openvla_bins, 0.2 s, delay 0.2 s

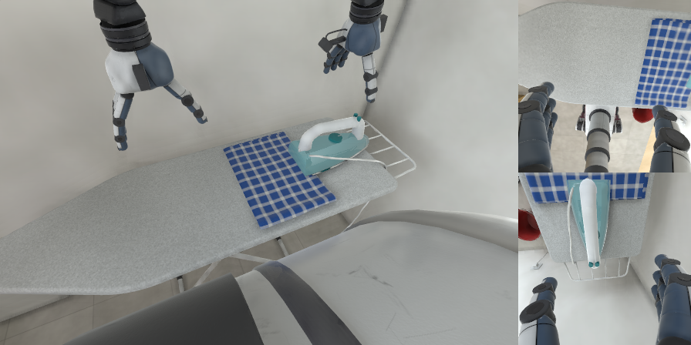R 232 -235 603, 14 53 84, -41 -73 54, 126, tips 0 -75 145, 23 74 147, 0 74 147, -23 74 147. L -185 -90 456, 0 66 75, 92 -29 25, 126, tips 0 76 145, 23 -74 147, 0 -74 147, -23 -74 147. Camera 1434, 0 -66 -75

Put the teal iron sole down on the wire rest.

127 132 126 120 124 135 255 128 128 128 128 128 128 128 128 128 128 128 128 128 128 128 128 128 128 255 128 128 128 128 128 128 128 128 128 128 128 128
